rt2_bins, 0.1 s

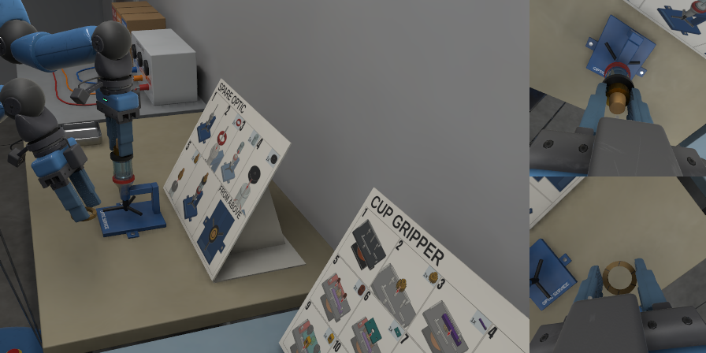R 538 -204 134, 42 1 -91, 3 -100 0, 45. L 534 -9 176, 0 0 -100, 76 -65 1, 31. Base. Camera 1040 -1197 702, -15 89 -42, 98 17 2

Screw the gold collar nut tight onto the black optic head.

0 128 128 128 128 128 128 159 128 128 128 130 129 86 201 128 128 128
